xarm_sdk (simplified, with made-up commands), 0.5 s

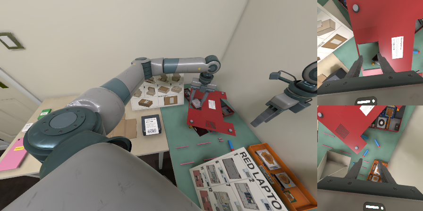R 619 -136 243, 0 -1 -100, 87 -50 1, 60. L 639 169 144, -4 0 -100, 41 -91 -2, 57. Base. Head 40 49. Camera 117 50 657, 50 43 -75, 64 -76 0
right.set_servo_cartesian([618.8, -135.5, 242.9, 179.7, 0.2, 60.2])
right.set_gripper_position(397)
left.set_servo_cartesian([638.8, 169.1, 144.0, -179.1, 2.4, 24.2])
left.set_gripper_position(379)
base.move(0.0, 0.0, 0.0)
head.move(40.1, 48.6)

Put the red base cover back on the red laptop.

left.set_servo_cartesian([749.0, 183.1, 68.8, -178.6, 1.3, 56.3])
left.set_gripper_position(453)
base.move(0.1, 0.0, 0.0)
